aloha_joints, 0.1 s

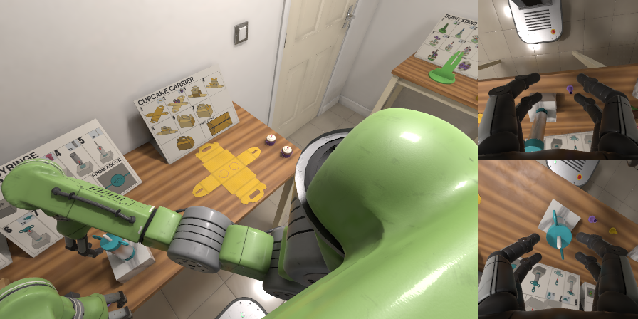R joints -33 6 74 31 56 -143 -28, 488 72 224, 0 0 -100, -47 88 0, 56, tips 19 -36 146, 18 36 147, -18 37 146, -18 -37 146. L joints -10 -65 84 94 60 -148 -27, 311 157 180, 0 0 -100, 14 99 0, 56, tips 19 36 147, 18 -36 146, -18 -35 147, -18 36 147. Torso joints 837. Base. Camera 88 -49 817, 46 -42 -79, -67 -74 0
[-0.181, -1.134, 1.473, 1.636, 1.053, -2.588, -0.478, 0.44, 0.019, 0.036, 0.147, 0.018, -0.036, 0.146, -0.018, -0.035, 0.147, -0.018, 0.036, 0.147, -0.582, 0.097, 1.297, 0.539, 0.983, -2.496, -0.491, 0.44, 0.019, -0.036, 0.146, 0.018, 0.036, 0.147, -0.018, 0.037, 0.146, -0.018, -0.037, 0.146, 0.837, 0.000, 0.000, 0.000]

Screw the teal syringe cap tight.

[-0.181, -1.134, 1.474, 1.635, 1.053, -2.588, -0.478, 0.44, 0.019, 0.036, 0.147, 0.018, -0.036, 0.146, -0.018, -0.036, 0.146, -0.018, 0.036, 0.146, -0.581, 0.103, 1.186, 0.649, 0.997, -2.513, -0.905, 0.45, 0.019, -0.036, 0.146, 0.018, 0.037, 0.146, -0.018, 0.038, 0.146, -0.018, -0.037, 0.146, 0.837, 0.000, 0.000, 0.000]
